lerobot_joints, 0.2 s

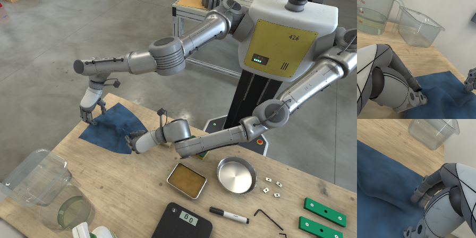R joints 92 26 126 74 -61 -66 -88, 613 -618 26, -1 0 -100, 99 -11 -1, 44, tips 14 21 134, 25 81 135, 6 81 135, -11 81 131. L joints 72 -12 -64 29 -90 15 -141, 647 -423 47, -18 -83 -53, -98 21 0, 0, tips 17 -42 135, 18 -56 136, 7 -48 68, -11 -46 60. Torso joints 737. Camera 948 -49 759, -54 -26 -80, -44 90 1
{"right_j1.pos": 92.1, "right_j2.pos": 26.4, "right_j3.pos": 126.3, "right_j4.pos": 74.2, "right_j5.pos": -61.3, "right_j6.pos": -66.4, "right_j7.pos": -87.9, "right_grip.pos": 42, "right_thumb_x.pos": 13.7, "right_thumb_y.pos": 20.9, "right_thumb_z.pos": 134.4, "right_index_x.pos": 24.7, "right_index_y.pos": 80.7, "right_index_z.pos": 135.3, "right_middle_x.pos": 6.4, "right_middle_y.pos": 80.8, "right_middle_z.pos": 135.2, "right_ring_x.pos": -11.3, "right_ring_y.pos": 81.1, "right_ring_z.pos": 131.3, "left_j1.pos": 72.4, "left_j2.pos": -11.9, "left_j3.pos": -63.9, "left_j4.pos": 29.0, "left_j5.pos": -90.0, "left_j6.pos": 14.8, "left_j7.pos": -140.6, "left_grip.pos": 0, "left_thumb_x.pos": 17.1, "left_thumb_y.pos": -42.3, "left_thumb_z.pos": 135.5, "left_index_x.pos": 18.1, "left_index_y.pos": -56.5, "left_index_z.pos": 136.0, "left_middle_x.pos": 6.8, "left_middle_y.pos": -48.4, "left_middle_z.pos": 68.0, "left_ring_x.pos": -11.1, "left_ring_y.pos": -46.3, "left_ring_z.pos": 60.1, "t1.pos": 736.9}

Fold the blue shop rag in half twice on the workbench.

{"right_j1.pos": 91.3, "right_j2.pos": 26.3, "right_j3.pos": 126.8, "right_j4.pos": 74.1, "right_j5.pos": -60.0, "right_j6.pos": -65.8, "right_j7.pos": -88.3, "right_grip.pos": 42, "right_thumb_x.pos": 13.3, "right_thumb_y.pos": 20.8, "right_thumb_z.pos": 134.4, "right_index_x.pos": 24.7, "right_index_y.pos": 80.8, "right_index_z.pos": 135.3, "right_middle_x.pos": 6.3, "right_middle_y.pos": 80.9, "right_middle_z.pos": 135.2, "right_ring_x.pos": -11.3, "right_ring_y.pos": 81.1, "right_ring_z.pos": 131.3, "left_j1.pos": 72.4, "left_j2.pos": -11.9, "left_j3.pos": -63.8, "left_j4.pos": 29.0, "left_j5.pos": -90.0, "left_j6.pos": 14.8, "left_j7.pos": -140.8, "left_grip.pos": 0, "left_thumb_x.pos": 22.1, "left_thumb_y.pos": -80.3, "left_thumb_z.pos": 116.5, "left_index_x.pos": 24.8, "left_index_y.pos": -21.4, "left_index_z.pos": 116.9, "left_middle_x.pos": 6.8, "left_middle_y.pos": -48.1, "left_middle_z.pos": 67.9, "left_ring_x.pos": -11.1, "left_ring_y.pos": -46.1, "left_ring_z.pos": 59.9, "t1.pos": 736.9}
